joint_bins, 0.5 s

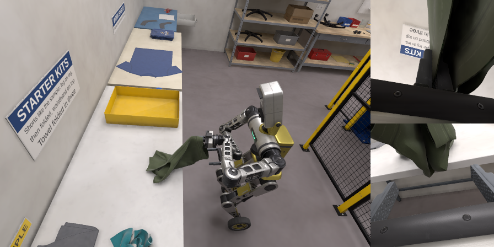R joints 28 18 -93 121 -59 -95 80, 360 0 860, 100 6 -7, 6 -100 0, 110. L joints 93 23 -97 125 8 -91 -83, 494 1 1047, 97 -18 -15, 18 98 0, 4. Torso joints 345. Base. Camera 687 883 2010, -10 -72 -68, -99 4 11

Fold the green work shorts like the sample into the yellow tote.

128 128 128 128 128 128 128 255 128 128 128 128 128 128 128 11 128 128 128 128
